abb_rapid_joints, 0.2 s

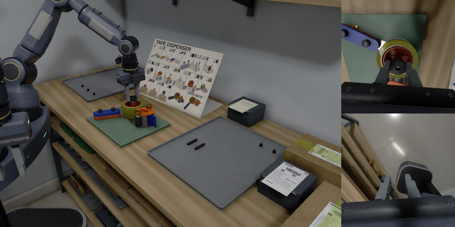R joints -67 17 -104 103 0 69 34, 336 -399 230, 0 0 -100, -94 -34 0, 30. L joints 2 33 2 92 -25 57 140, 501 246 100, 0 0 -100, 80 60 0, 33. Torso joints 480. Base. Camera 664 -846 607, 0 88 -47, 100 0 0
T_ROB_R: MoveAbsJ [-67.2,16.7,-104.4,103.2,0.2,68.7,34.0], vmax, fine, tool0;
T_ROB_R: g_MoveTo 29.8;
T_ROB_L: MoveAbsJ [2.5,33.1,1.6,92.4,-25.3,56.6,139.9], vmax, fine, tool0;
T_ROB_L: g_MoveTo 32.9;
Set_torso [480.4];
Set_base [0.0,0.0,0.0];

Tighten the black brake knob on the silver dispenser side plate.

T_ROB_R: MoveAbsJ [-67.2,16.7,-104.3,103.1,0.2,68.8,34.0], vmax, fine, tool0;
T_ROB_L: MoveAbsJ [5.3,33.5,5.6,92.2,-27.7,57.3,120.8], vmax, fine, tool0;
T_ROB_L: g_MoveTo 26.9;
Set_base [0.0,0.1,0.0];
